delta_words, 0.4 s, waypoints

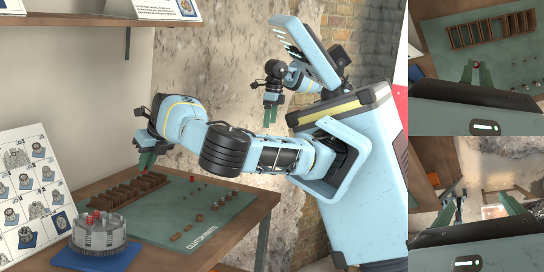R 292 411 2008, 0 100 -1, 35 0 94, 100. L -128 452 1444, -27 90 34, 78 0 62, 16. Base. Camera 602, 2 24 97, 100 -9 0

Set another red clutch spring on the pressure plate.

R right 0 L left 18 up 11 near 155 cw 2 close 15 B500500500
